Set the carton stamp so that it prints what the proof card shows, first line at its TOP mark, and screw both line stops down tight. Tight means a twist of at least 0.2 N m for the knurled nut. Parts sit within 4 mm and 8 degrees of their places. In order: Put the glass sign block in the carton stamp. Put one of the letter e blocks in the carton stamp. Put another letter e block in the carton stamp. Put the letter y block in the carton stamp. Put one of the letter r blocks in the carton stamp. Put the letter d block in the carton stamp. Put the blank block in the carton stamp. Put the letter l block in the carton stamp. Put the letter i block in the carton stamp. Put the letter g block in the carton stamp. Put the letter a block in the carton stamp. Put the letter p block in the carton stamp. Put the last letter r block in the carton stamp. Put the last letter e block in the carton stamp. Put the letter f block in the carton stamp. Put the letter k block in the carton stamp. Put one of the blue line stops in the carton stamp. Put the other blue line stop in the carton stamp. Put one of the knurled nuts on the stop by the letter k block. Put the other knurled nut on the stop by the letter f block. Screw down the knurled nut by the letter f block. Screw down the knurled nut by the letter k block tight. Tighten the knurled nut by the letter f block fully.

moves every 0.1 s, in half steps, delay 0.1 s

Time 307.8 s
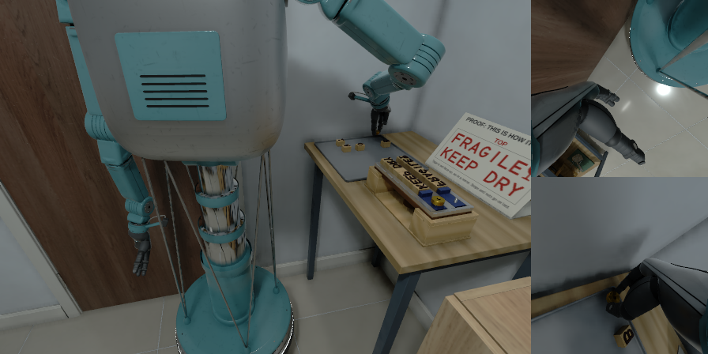C531 R606597506500600501573499569011t516528624i516563625m507545563e586522422 L391674402497557418525421444096t515512623i521394624m504394625e397555421

R483446467498496500500t501508498i501493498
R482450463500496500500t500510498i501491498e532428473
R482452463500496500500t500512497i501490497 Le498500492
R485456467t501513496i502488496
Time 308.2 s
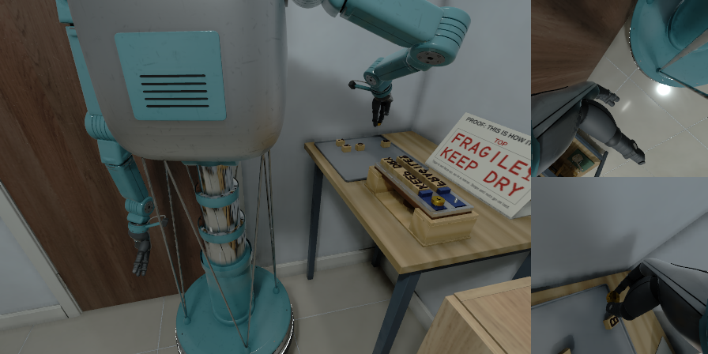C531 R603586499501600501571499571011t516528624i515563626m507545563e592509416 L391674402497557418525421444096t515512623i521394624m504394625e398555421

R486462471499496502500t501514496i502486495
R489472480t502515496i503485495e513438501
R489480488t501513496i502487496m500500499e505474495 Le500500500
R496488493500500500500t501508498i501492498
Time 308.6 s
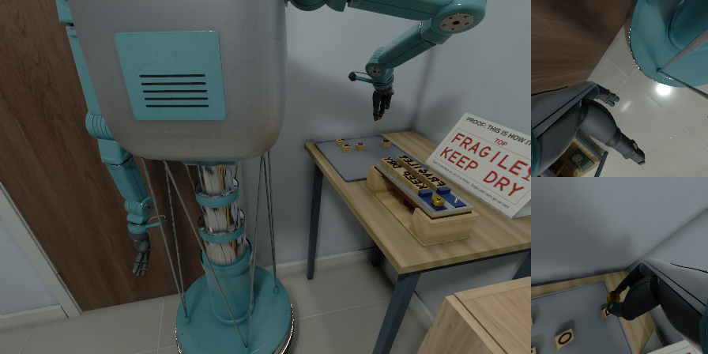C531 R600579494500600500569500572010t515529624i516562625m507545563e597493415 L391674402497557418525421444096t515512623i521394624m504394625e398555422

Rt501506499i501494499
hold
Ri501493498m500500501
R500502498500498500500
